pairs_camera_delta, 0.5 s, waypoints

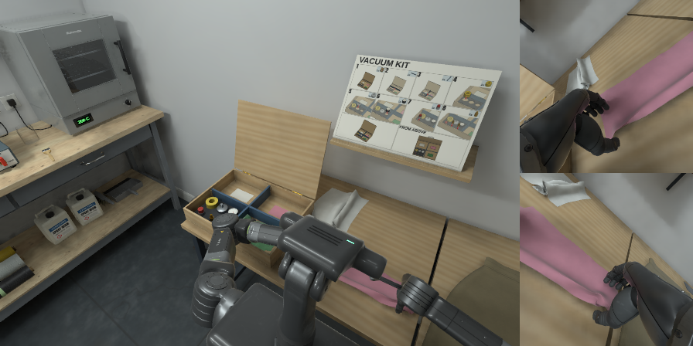R 433 388 873, 6 79 61, 57 -52 64, 57, tips 15 11 124, 21 83 125, 4 83 125, -13 84 121, -27 84 109. L 226 308 1000, 6 79 61, -61 51 -61, 58, tips 15 -10 124, 21 -83 126, 4 -83 125, -12 -84 122, -27 -85 109. Base. Camera 903, -6 -80 -60

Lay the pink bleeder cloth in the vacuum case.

R: position x=+49 y=-41 z=-39 rotation rx=-2.2 ry=-24.4 rz=-18.5 grip=+1 thumb thumb_x=+0 thumb_y=-1 thumb_z=+0 index index_x=+0 index_y=+0 index_z=+0 middle middle_x=+0 middle_y=+0 middle_z=+0 ring ring_x=+0 ring_y=+0 ring_z=+0 little little_x=-1 little_y=+2 little_z=+0 | L: position x=+20 y=-37 z=-20 rotation rx=+1.7 ry=+24.1 rz=+18.5 grip=+1 thumb thumb_x=+0 thumb_y=+1 thumb_z=+0 index index_x=+0 index_y=+0 index_z=+0 middle middle_x=+0 middle_y=+0 middle_z=+0 ring ring_x=+0 ring_y=+0 ring_z=+0 little little_x=+0 little_y=+0 little_z=+0 | base forward=+0 left=+0 turn_left=+0.0
